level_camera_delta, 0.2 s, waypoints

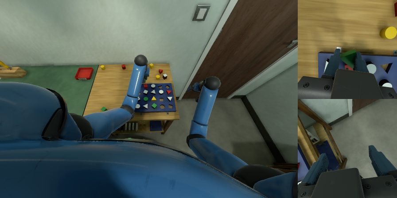R 349 606 416, 12 90 42, 97 0 -26, 94. L -42 614 553, 2 96 30, 100 0 -9, 33. Base. Camera 1486, 0 87 50, 100 0 0

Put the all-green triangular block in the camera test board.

R500500500 L551499484500506499467 B500500500
